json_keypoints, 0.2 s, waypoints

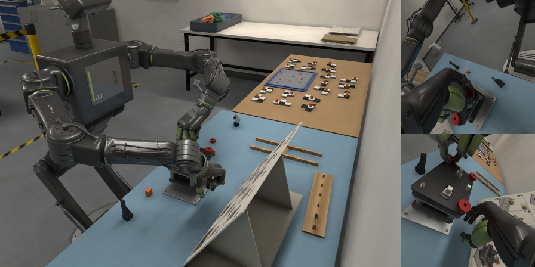R 581 -115 58, 0 0 -100, 11 99 0, 29, tips 15 25 125, 24 69 126, 6 69 126, -10 40 66, -21 39 60. L 454 1 132, 1 -1 -100, 48 88 0, 18, tips 15 -30 124, 24 -63 125, 6 -63 125, -10 -43 55, -22 -42 51. Base. Camera 930 -748 673, -43 75 -50, 87 49 -2
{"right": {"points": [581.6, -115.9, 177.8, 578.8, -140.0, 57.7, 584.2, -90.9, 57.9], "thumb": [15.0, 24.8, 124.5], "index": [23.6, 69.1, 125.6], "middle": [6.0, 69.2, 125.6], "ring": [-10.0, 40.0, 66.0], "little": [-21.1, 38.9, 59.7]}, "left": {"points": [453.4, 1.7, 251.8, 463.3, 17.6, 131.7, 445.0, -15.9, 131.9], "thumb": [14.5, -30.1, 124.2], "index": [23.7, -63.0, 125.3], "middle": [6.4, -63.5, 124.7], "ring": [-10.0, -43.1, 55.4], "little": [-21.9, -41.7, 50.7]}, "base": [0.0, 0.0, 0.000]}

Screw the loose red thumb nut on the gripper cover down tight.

{"right": {"points": [581.6, -116.2, 177.7, 578.8, -140.2, 57.6, 584.2, -91.1, 57.8], "thumb": [15.0, 25.0, 124.5], "index": [23.6, 69.0, 125.6], "ring": [-10.3, 40.3, 65.6], "little": [-21.6, 38.9, 59.6]}, "left": {"points": [453.7, 2.0, 252.8, 464.1, 18.8, 132.7, 445.0, -16.3, 132.8], "thumb": [14.5, -28.1, 124.2], "index": [23.7, -65.0, 125.3], "middle": [6.4, -65.5, 124.7], "ring": [-10.3, -42.6, 55.6], "little": [-21.5, -41.7, 50.7]}, "base": [0.2, 0.0, 0.000]}
